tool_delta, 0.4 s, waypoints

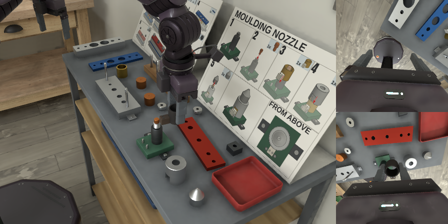R 25 477 625, -1 100 1, 37 1 -93, 38. L -396 482 1102, 0 100 0, 85 0 -53, 110. Base. Camera 611, 1 60 80, 100 -1 0

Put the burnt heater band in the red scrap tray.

R585620531499501545495 L500499500500500500500 B500500500
